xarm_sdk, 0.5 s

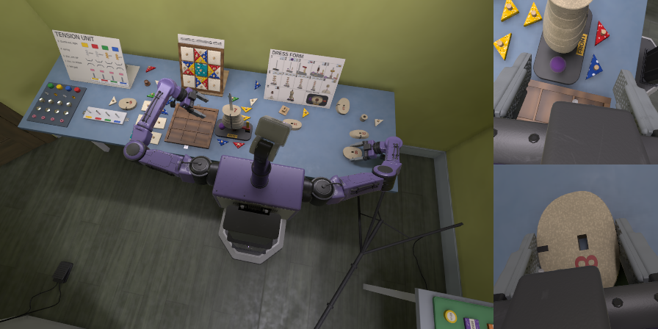R 443 -499 20, -3 70 -71, 100 4 0, 80. L 442 349 248, 6 -70 -71, -100 -8 0, 89. Base. Camera -235 -10 1331, 35 7 -93, 19 -98 -1
right.set_servo_cartesian([443.1, -498.7, 20.2, 179.8, -44.8, 92.3])
right.set_gripper_position(721)
left.set_servo_cartesian([441.6, 349.1, 247.8, -179.8, -45.0, -85.3])
left.set_gripper_position(801)
base.move(0.0, 0.0, 0.0)

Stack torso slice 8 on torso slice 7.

right.set_servo_cartesian([443.4, -498.8, 49.5, 179.7, -44.7, 92.3])
right.set_gripper_position(629)
left.set_servo_cartesian([441.5, 348.9, 248.0, -179.8, -45.0, -85.3])
